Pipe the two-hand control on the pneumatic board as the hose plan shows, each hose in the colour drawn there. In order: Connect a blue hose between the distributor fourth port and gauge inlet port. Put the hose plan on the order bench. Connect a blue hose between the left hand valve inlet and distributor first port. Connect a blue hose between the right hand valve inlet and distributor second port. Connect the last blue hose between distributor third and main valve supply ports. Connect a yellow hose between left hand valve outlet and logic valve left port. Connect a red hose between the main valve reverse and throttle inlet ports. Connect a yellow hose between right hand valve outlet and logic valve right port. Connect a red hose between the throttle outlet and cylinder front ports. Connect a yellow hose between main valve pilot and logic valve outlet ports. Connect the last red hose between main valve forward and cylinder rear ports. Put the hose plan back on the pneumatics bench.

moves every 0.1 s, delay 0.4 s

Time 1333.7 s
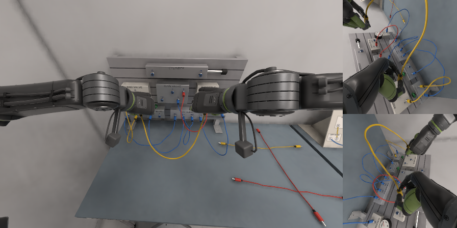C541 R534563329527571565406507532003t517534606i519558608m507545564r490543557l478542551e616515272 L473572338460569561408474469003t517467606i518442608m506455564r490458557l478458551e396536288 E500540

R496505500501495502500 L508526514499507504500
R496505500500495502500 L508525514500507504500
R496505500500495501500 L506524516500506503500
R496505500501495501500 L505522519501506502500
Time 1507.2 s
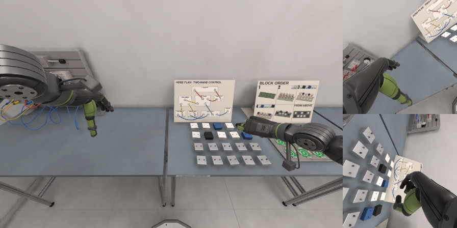C541 R595602341529572563409500542010t517529606i518565608m506543574r490540566l479539560e638556236 L445565320501600499499499400096t515512623i521395624m504394625r488393621l472396602e378531260 E500540

B499464500
B499468500
B499473500
B499479500
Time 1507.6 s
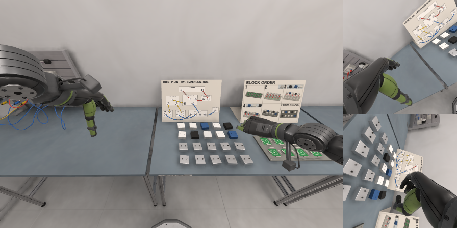C541 R594602341529572563409500542010t517529606i518565608m506543574r490540566l479539560e635556236 L445565320501600499499499400096t515512623i521395624m504394625r488393621l472396602e375531260 E500540

B500484500
B500490500
hold
B502496500
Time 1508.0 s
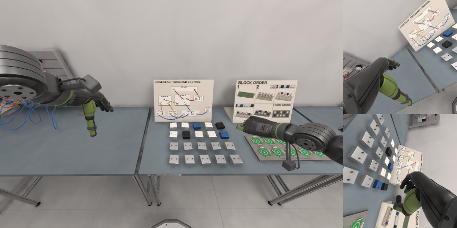C541 R594602341529572563409500542010t517529606i518565608m506543574r490540566l479539560e636556236 L445565320501600499499499400096t515512623i521395624m504394625r488393621l472396602e376531259 E500540

B507489500
B513479500
B519470500
B524461500
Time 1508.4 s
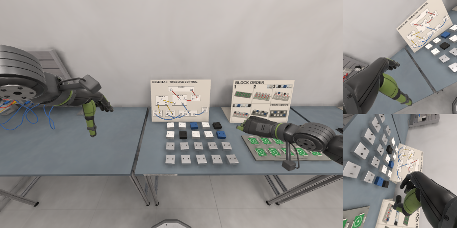C541 R594602341529572563409500542010t517529606i518565608m506543574r490540566l479539560e637556236 L445565320501600499499499400096t515512623i521395624m504394625r488393621l472396602e377531259 E500540

B528455500
B532449500
B534446500
B535443500
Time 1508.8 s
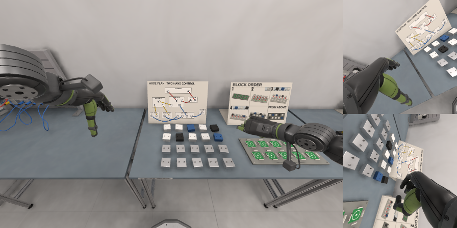C540 R596601341529571563409500542010t517529606i518565608m506543574r490540566l479539560e638556236 L446565320502600500499500400096t515512623i521395624m504394625r488393621l472396602e378531260 E500540

B536442500
B536442500
B535445500
B532448500
